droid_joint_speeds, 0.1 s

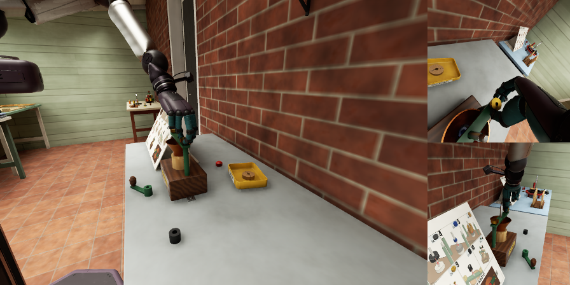R joints -1 67 -46 104 -137 -10 -146, 414 -350 191, 0 1 -100, -6 -100 -1, 22, tips 17 28 124, 24 65 125, 6 64 125, -10 40 59, -21 40 54. Torso joints 917. Base. Camera 97 -793 348, 67 68 -31, 71 -71 -2

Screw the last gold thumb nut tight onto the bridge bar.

[-0.01, 0.66, -0.65, -0.86, -0.19, -1.96, 2.11, 0.93, 0.000, 0.010, -0.005, 0.000, -0.010, -0.004, 0.000, -0.012, -0.005, 0.001, 0.008, -0.015, 0.000, 0.000, 0.000, -0.002, 0.000, 0.000, 0.00]
